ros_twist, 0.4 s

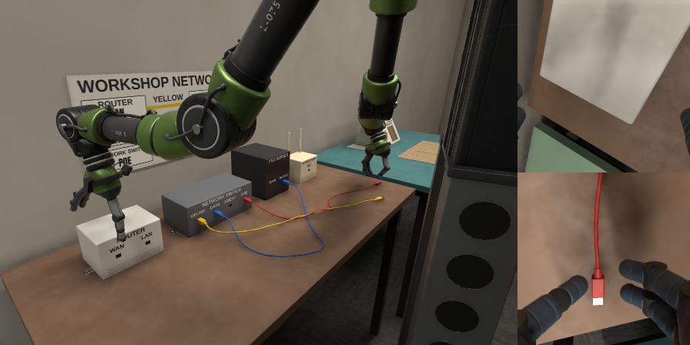R 108 -676 57, 6 -3 -100, 91 -40 7, 26, tips 0 -22 145, 12 21 146, -12 21 146. L 639 221 150, 34 0 -94, -94 0 -34, 126, tips 0 75 145, 12 -74 147, -12 -74 147. Base. Camera 5 640 514, 41 -84 -35, -90 -44 0

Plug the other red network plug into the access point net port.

right_twist: {linear: {x: -0.018, y: -0.023, z: -0.011}, angular: {x: 0.01, y: 0.00, z: -0.04}}
right_gripper: {position: 0.026}
right_thumb: {thumb_x: 0.000, thumb_y: 0.000, thumb_z: 0.000}
right_index: {index_x: 0.000, index_y: 0.000, index_z: 0.000}
right_middle: {middle_x: 0.000, middle_y: 0.000, middle_z: 0.000}
left_twist: {linear: {x: 0.000, y: 0.000, z: 0.000}, angular: {x: 0.00, y: 0.00, z: 0.00}}
left_gripper: {position: 0.126}
left_thumb: {thumb_x: 0.000, thumb_y: 0.000, thumb_z: 0.000}
left_index: {index_x: 0.000, index_y: 0.000, index_z: 0.000}
left_middle: {middle_x: 0.000, middle_y: 0.000, middle_z: 0.000}
cmd_vel: {linear: {x: 0.000, y: 0.000}, angular: {z: 0.000}}
